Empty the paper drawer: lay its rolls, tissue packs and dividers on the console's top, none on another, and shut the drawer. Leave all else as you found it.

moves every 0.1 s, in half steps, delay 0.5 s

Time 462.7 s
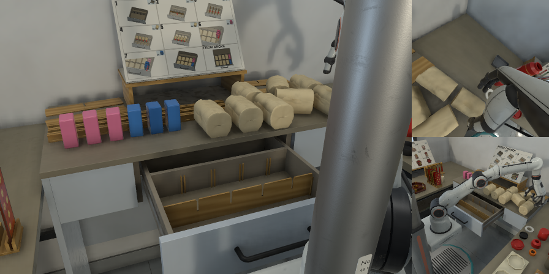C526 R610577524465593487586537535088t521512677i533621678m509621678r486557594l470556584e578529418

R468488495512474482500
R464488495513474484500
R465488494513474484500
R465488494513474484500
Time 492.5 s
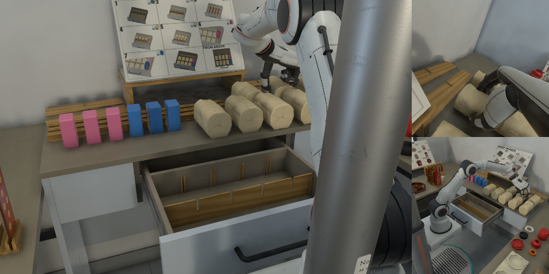C526 R566596546506596527590483541057t521523677i534603678m509601678r486558587l470557579e549519411

Rt500504499r500500501l500500501
hold
R499500498499500498500i500499500m500500499
Rt500504500i499500500m500501500r500500501l501499501
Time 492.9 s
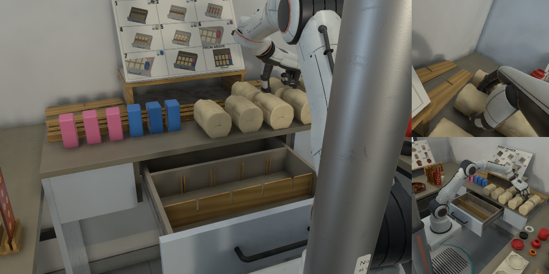C526 R566598546506596527589483542057t521523677i534603678m509601678r486558590l469556582e549518410

Rt499500500i500506500m500508500r500499502l501499502
R501498497502500499500t500497500i500509500m500511500
Ri500508499m500510499r500500501l500500501
Rt500498500i500506500m500505500
Rt500499500i500501500m500501500
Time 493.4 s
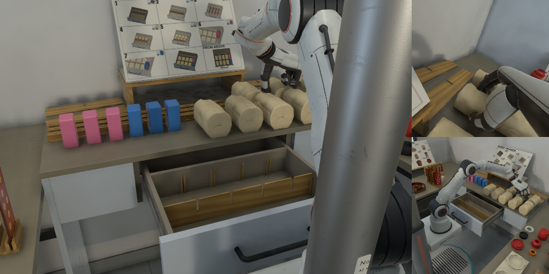C526 R566598546506596527589483542057t521523677i534603678m509601678r486558592l469556583e549518410

Rt500499500
Rt500495500i500502500m500503500
Rt499494500
hold
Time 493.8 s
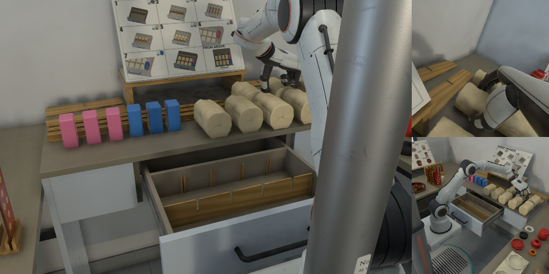C526 R566598546507596527589482542070t522521677i534612678m509612678r486557594l470555585e549518410

Rt500500499
Rt500497500i500505500m500505500
R499496498
R499494498
